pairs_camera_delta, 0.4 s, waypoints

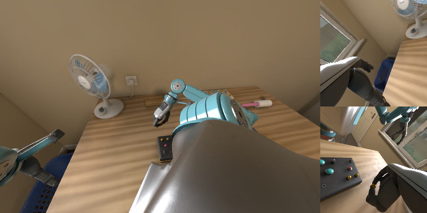R 4 99 581, -5 76 64, -81 35 -48, 2, tips 18 34 106, 19 58 108, 6 45 63. L -335 184 298, 0 75 67, 93 25 -28, 96, tips 15 12 123, 21 -106 124, 4 -106 125. Base. Head -68 42. Camera 562, 0 -75 -67

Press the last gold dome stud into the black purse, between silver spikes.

R: position x=+29 y=+68 z=-62 rotation rx=-0.5 ry=-18.9 rz=-16.9 grip=-2 thumb thumb_x=+0 thumb_y=+5 thumb_z=-2 index index_x=+1 index_y=-6 index_z=-3 middle middle_x=+0 middle_y=+0 middle_z=+0 | L: position x=+0 y=+0 z=+0 rotation rx=+0.0 ry=+0.1 rz=-0.1 | base forward=+0 left=+0 turn_left=+0.0 | head pan=+0.1 tilt=+0.1
